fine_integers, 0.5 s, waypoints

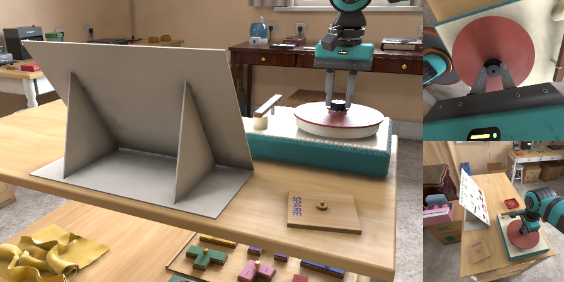R 601 12 121, 0 0 -100, 99 -11 0, 29. Camera 604 861 341, 30 -88 -36, -95 -32 -2
60060,1164,12126,23374,20916,7,2890

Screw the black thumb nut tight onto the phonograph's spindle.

60042,1078,12115,23460,20827,3,4589
